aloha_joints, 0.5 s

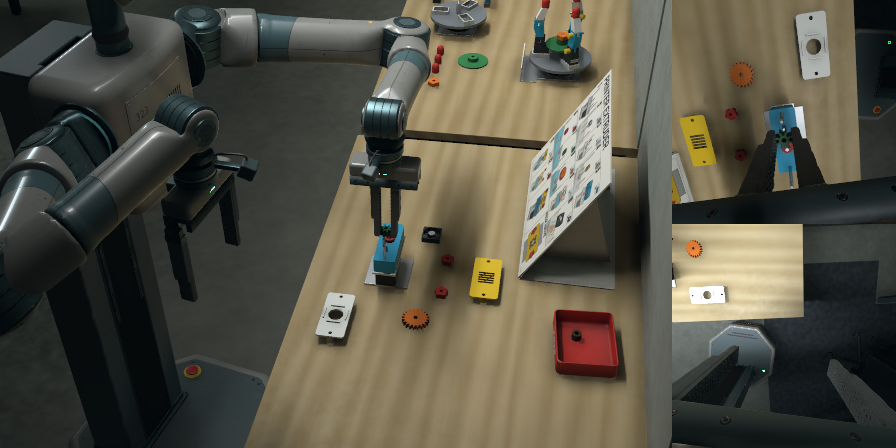R joints 114 63 -83 131 -62 104 -108, 396 -299 363, 0 0 -100, 0 -100 0, 128. L joints 81 33 -82 115 84 -96 2, 520 126 141, 0 0 -100, -98 -19 0, 22. Torso joints 759. Base. Camera 1057 -1227 1333, -34 70 -63, 92 40 -5
[1.406, 0.574, -1.432, 2.011, 1.471, -1.680, 0.040, 0.17, 1.998, 1.099, -1.444, 2.280, -1.080, 1.812, -1.886, 1.00, 0.759, 0.000, 0.000, 0.000]

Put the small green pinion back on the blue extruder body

[1.375, 0.577, -1.448, 2.009, 1.430, -1.660, 0.034, 0.08, 1.999, 1.099, -1.444, 2.280, -1.079, 1.812, -1.884, 1.00, 0.759, 0.000, 0.000, 0.000]
